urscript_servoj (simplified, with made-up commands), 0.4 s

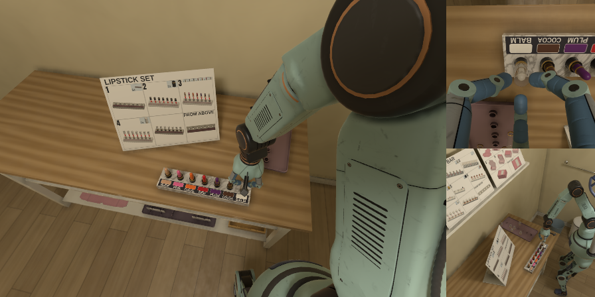R joints -18 22 131 -4 21 -24, 338 118 108, 1 1 -100, 70 71 1, 25, tips 0 -21 146, 18 10 147, -18 11 146. Torso joints 305. Base. Head -3 56. Camera 41 206 746, 56 -3 -83, -5 -100 0
servoj([-0.3201, 0.3894, 2.2840, -0.0651, 0.3663, -0.4158])
rq_move(210)
set_thumb([0.000, -0.021, 0.146])
set_index([0.018, 0.010, 0.147])
set_middle([-0.018, 0.011, 0.146])
set_torso([0.305])
set_base([0.000, 0.000, 0.0000])
set_head([-0.0491, 0.9774])

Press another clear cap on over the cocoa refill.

servoj([-0.3198, 0.3777, 2.2845, -0.0626, 0.3792, -0.4179])
set_thumb([0.000, -0.020, 0.146])
set_index([0.017, 0.010, 0.146])
